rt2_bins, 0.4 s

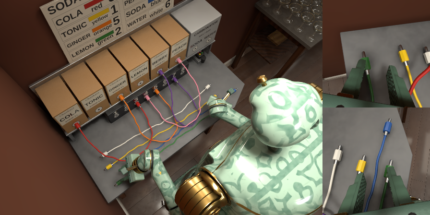R 310 -237 88, 27 -58 -77, -91 -42 0, 34. L 306 366 84, 26 59 -77, 91 -41 0, 34. Base. Camera 54 369 1212, 33 -27 -90, -61 -79 2

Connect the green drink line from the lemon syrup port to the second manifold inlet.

0 116 127 108 127 128 108 177 118 129 111 128 128 144 177 128 128 128
